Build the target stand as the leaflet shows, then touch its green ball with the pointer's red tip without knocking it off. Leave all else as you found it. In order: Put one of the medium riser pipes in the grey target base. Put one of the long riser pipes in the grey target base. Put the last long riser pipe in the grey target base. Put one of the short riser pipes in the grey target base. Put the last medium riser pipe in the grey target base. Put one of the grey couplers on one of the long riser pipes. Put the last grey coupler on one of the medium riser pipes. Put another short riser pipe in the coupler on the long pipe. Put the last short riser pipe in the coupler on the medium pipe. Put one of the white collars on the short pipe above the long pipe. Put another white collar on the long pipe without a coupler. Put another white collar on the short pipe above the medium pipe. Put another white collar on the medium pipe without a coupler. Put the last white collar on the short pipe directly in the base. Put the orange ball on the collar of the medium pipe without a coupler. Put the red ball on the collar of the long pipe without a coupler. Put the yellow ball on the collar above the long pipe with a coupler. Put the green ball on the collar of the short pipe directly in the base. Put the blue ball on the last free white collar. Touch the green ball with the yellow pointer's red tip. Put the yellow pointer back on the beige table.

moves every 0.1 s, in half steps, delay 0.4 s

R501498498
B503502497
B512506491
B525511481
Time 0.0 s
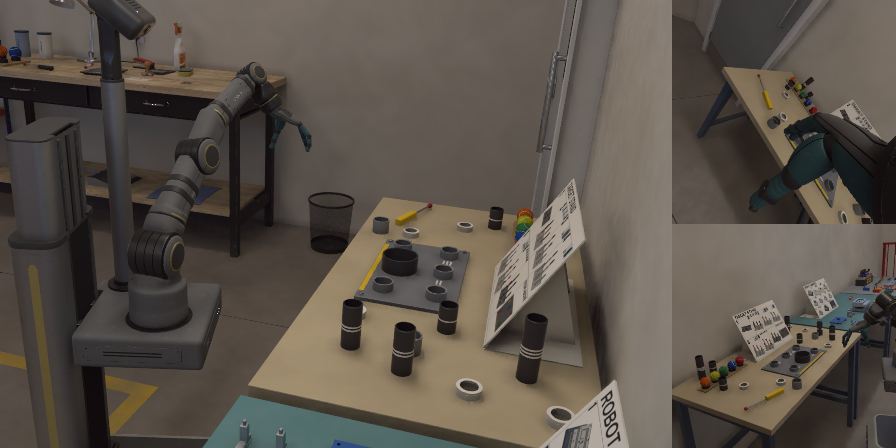C521 R473616702500600500600500501080t513490603i518589604m503589605e423608635

B538516472
R507502498 B548520465
B554523459
B559525455
B560525454
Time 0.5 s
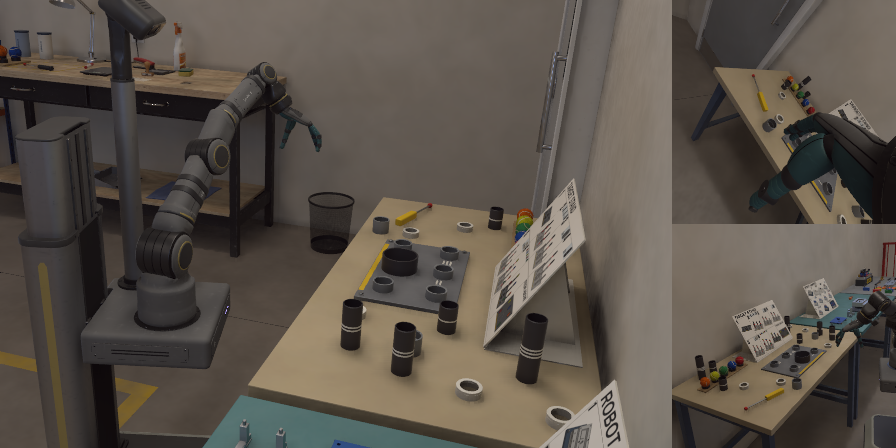C521 R487616702500600500600500496080t513490603i518589604m503589605e434608638

B559525456
B554523460
B546520465
B536515473
B524510482
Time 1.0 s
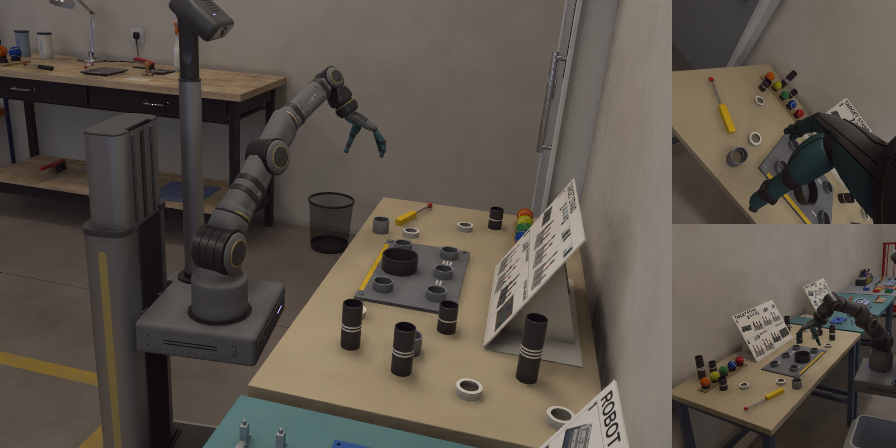C521 R534616698500600500598500481080t513490603i518589604m503589605e471608642

B511505491
hold
hold
hold
hold
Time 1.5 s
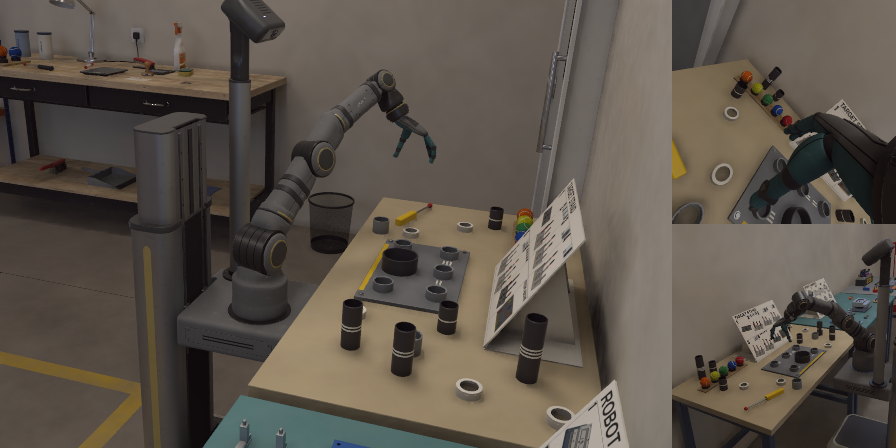C521 R560616692500600500596500473080t513490603i518589604m503589605e492607642

hold
R509492478500504500500t500502501i500498501m500498500
R517486455500510500500t500507501i500493501m500492500
R529484421500514500500t500511501i500489501m500488500
R536488398500514500500t500512500i500488500m500488500
R539494380500514500500t500504501i500499500m500499500
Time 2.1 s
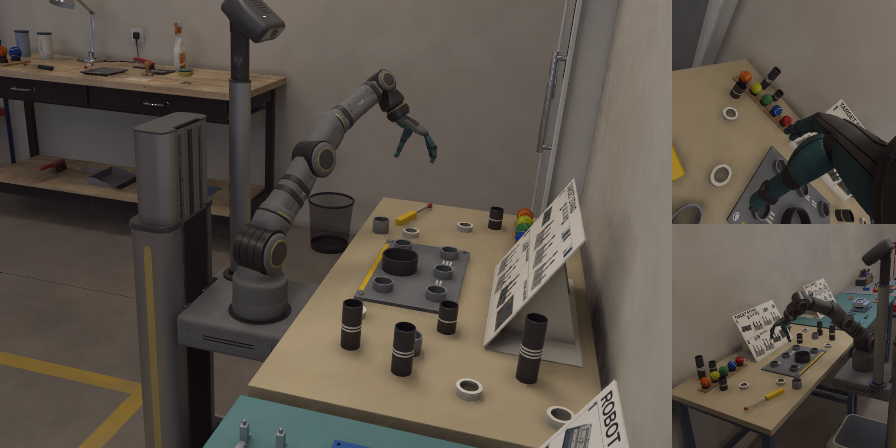C521 R559616692500600500596500473080t513490603i518589604m503589605e492608642

R541498374500514500500t500514501i500492501m500496500
R537502371500512500500t500503500i500497500m500496500
R536502371500512500500t500512500i500491500
R530504369500512500500t501519497i500488499m500493499
R526506368500512500500t500497500i500501500m500499500
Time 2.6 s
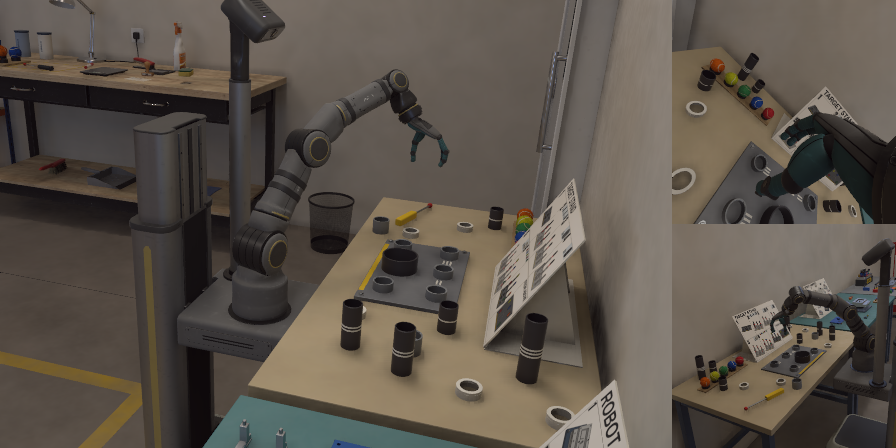C521 R567614672500600500593500463064t513501605i518578606m503579605e488598632

R522508367500512500500t500492499
R518508368500512500500
R513508368500514500500
R509510367500512500500
R506510366500512500500t500499500
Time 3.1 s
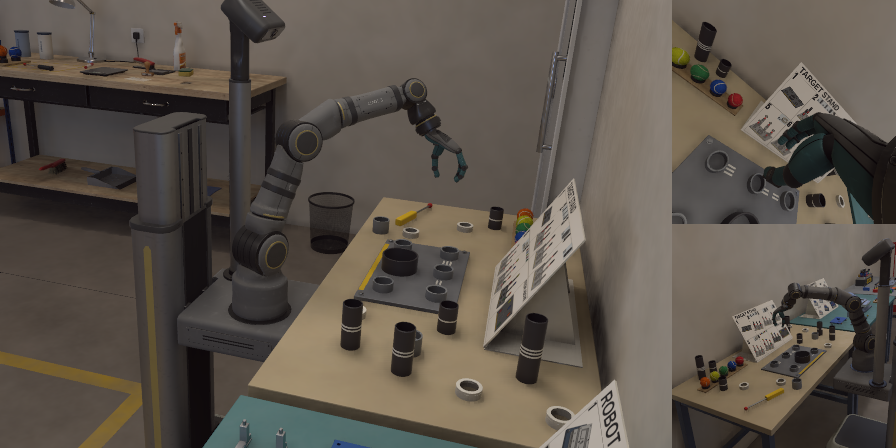C521 R575615640500600500588500453047t513511605i518570606m503572605e482590616

R499512366500512500500
R492514369500514500500
R489516368498514499500
R482516370498512499500
R478518369500512500500
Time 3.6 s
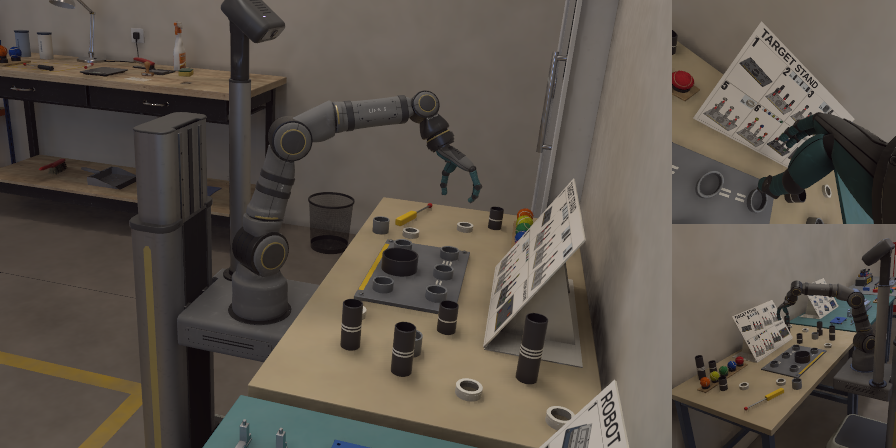C521 R577618610500600501584500445056t513505604i518573606m503573605e478587607

R471518371500512500500
R469520372500514500500
R461522376500514500500
R457522377500514500500
R450524379500514500500
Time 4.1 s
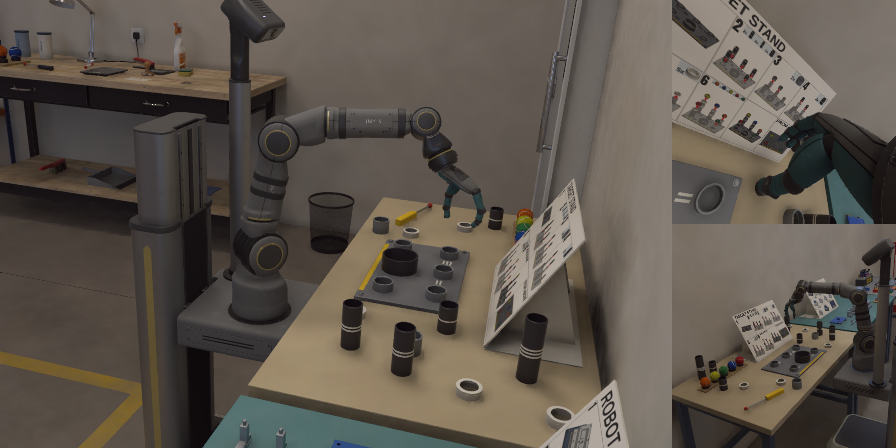C521 R573622580500600500578500437056t513505604i518573606m503573605e473586601

R445526382500514500500
R440528385498514499500
R437530388498514499500
R434534391500514500500
R431538394500514500500
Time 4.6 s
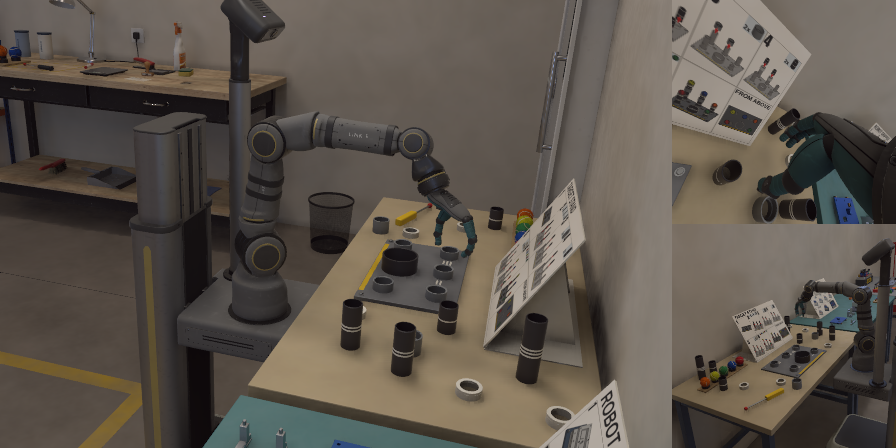C521 R562627552500600501570500429056t513505604i518573606m503573605e469586598

R430544403499514502500
R434548412498514501500
R448550435500514500500
R465546456500512500500
R483530478
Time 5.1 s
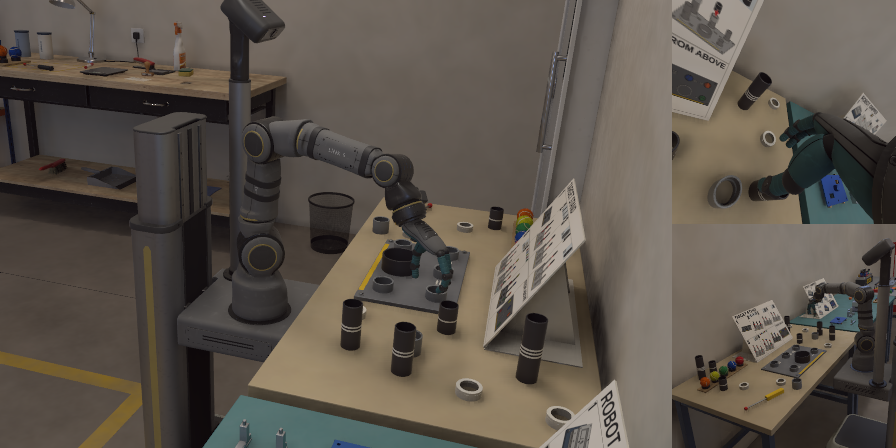C521 R549634530501600501563500422056t513505604i518573606m503573605e468586596

hold
R501502498
hold
hold
hold
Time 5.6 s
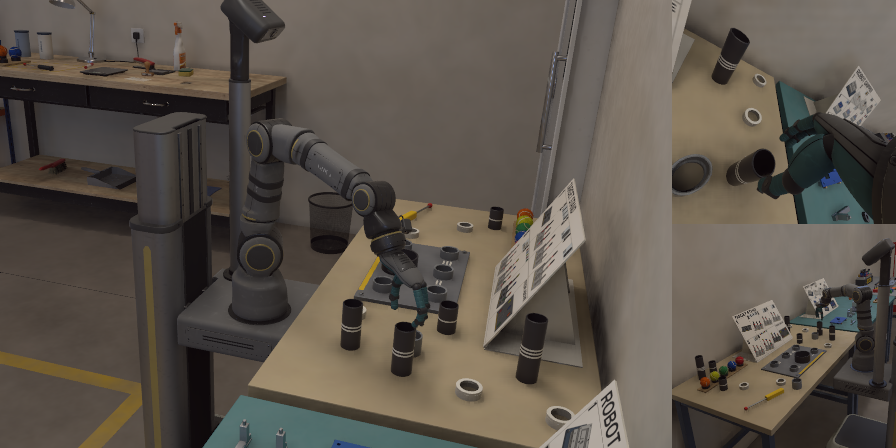C521 R539644518500600501556500417056t513505604i518573606m503573605e470586595

hold
R502500499
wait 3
R504514501
R505530504
R505544504
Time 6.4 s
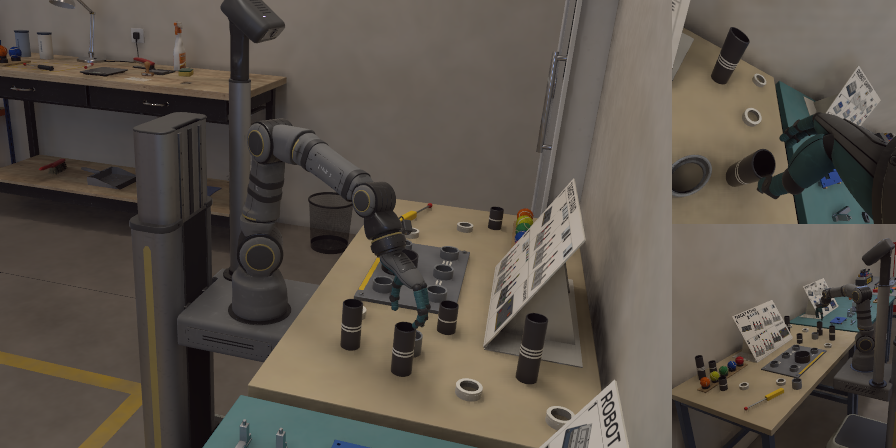C521 R540644518500600500556500417056t513505604i518573606m503573605e470586595

R502546501
R500538500
R501528498
R500516500
hold
R500502500
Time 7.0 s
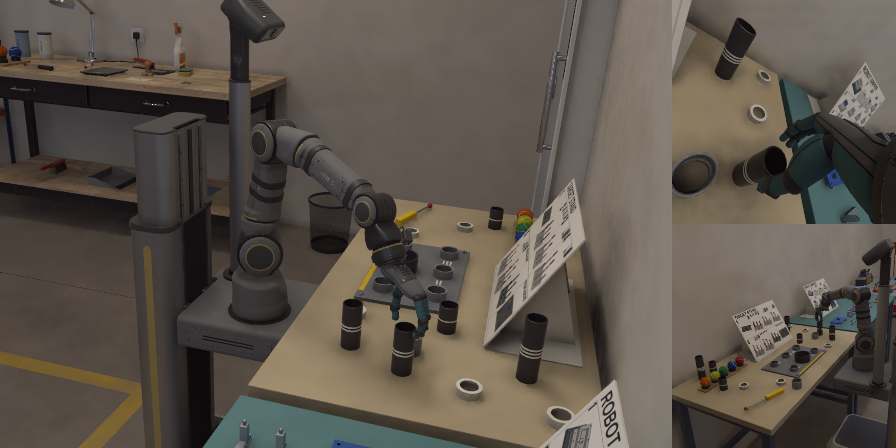C521 R540651519500600500556500417056t513505604i518573606m503573605e473586596

hold
hold
Rt500507500i500496499m500494500
R501502498t500512500i500491499m500489500
Rt500513500i500490500m500488500
Rt500511500i500488500m500488500
